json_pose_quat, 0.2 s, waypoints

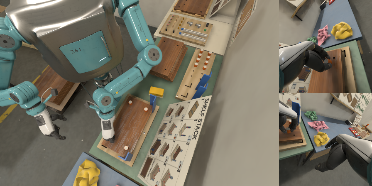R 376 -252 180, 2 18 -98, 95 -31 -3, 47, tips 15 4 124, 15 89 126, 6 44 74. L 484 -77 107, -1 1 -100, -93 37 1, 12, tips 15 -32 124, 24 -58 125, 6 -58 126. Base. Camera 687 21 808, -42 16 -89, 47 88 -6
{"right": {"position": [0.376, -0.252, 0.180], "rotation": [0.065, -0.807, -0.584, -0.061], "gripper": 0.047, "thumb": [0.015, 0.004, 0.124], "index": [0.015, 0.089, 0.126], "middle": [0.006, 0.044, 0.074]}, "left": {"position": [0.484, -0.077, 0.107], "rotation": [0.002, 0.561, -0.828, -0.006], "gripper": 0.012, "thumb": [0.015, -0.032, 0.124], "index": [0.024, -0.058, 0.125], "middle": [0.006, -0.058, 0.126]}, "base": [0.000, 0.000, 0.000]}

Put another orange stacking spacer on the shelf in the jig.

{"right": {"position": [0.375, -0.253, 0.180], "rotation": [0.065, -0.806, -0.584, -0.062], "thumb": [0.015, 0.004, 0.125], "index": [0.015, 0.088, 0.125]}, "left": {"position": [0.495, -0.097, 0.100], "rotation": [0.000, 0.564, -0.826, 0.002], "gripper": 0.000, "thumb": [0.015, -0.043, 0.121], "index": [0.023, -0.054, 0.123], "middle": [0.006, -0.052, 0.124]}, "base": [-0.001, 0.000, 0.000]}
